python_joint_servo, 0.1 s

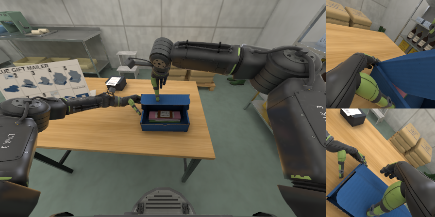R joints 107 13 -95 88 78 -77 69, 523 32 216, -11 0 -99, 98 14 -11, 94, tips 15 -7 124, 21 101 125, 4 101 125, -13 102 122, -28 101 104. L joints 86 37 -123 62 16 45 138, 577 118 65, -33 -82 -47, -93 37 1, 96, tips 15 12 123, 21 -106 124, 4 -106 126, -13 -106 122, -28 -104 102. Torso joints 351. Base. Head 0 46. Camera 105 1 540, 69 0 -72, 0 -100 0
right.servo_j([1.867, 0.234, -1.656, 1.534, 1.364, -1.348, 1.213])
right.gripper.move(0.094)
right.move_thumb(0.015, -0.007, 0.124)
right.move_index(0.021, 0.101, 0.125)
right.move_middle(0.004, 0.101, 0.125)
right.move_ring(-0.013, 0.102, 0.122)
right.move_little(-0.028, 0.101, 0.104)
left.servo_j([1.504, 0.637, -2.155, 1.076, 0.281, 0.783, 2.407])
left.gripper.move(0.096)
left.move_thumb(0.015, 0.012, 0.123)
left.move_index(0.021, -0.106, 0.124)
left.move_middle(0.004, -0.106, 0.126)
left.move_ring(-0.013, -0.106, 0.122)
left.move_little(-0.028, -0.104, 0.102)
torso.move(0.351)
base.move(0.000, 0.000, 0.000)
head.move(0.000, 0.801)

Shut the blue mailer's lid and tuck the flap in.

right.servo_j([1.860, 0.241, -1.661, 1.566, 1.350, -1.346, 1.240])
right.gripper.move(0.092)
right.move_thumb(0.016, -0.007, 0.124)
right.move_index(0.021, 0.100, 0.125)
left.servo_j([1.513, 0.647, -2.158, 1.108, 0.279, 0.752, 2.407])
left.move_thumb(0.015, 0.011, 0.123)
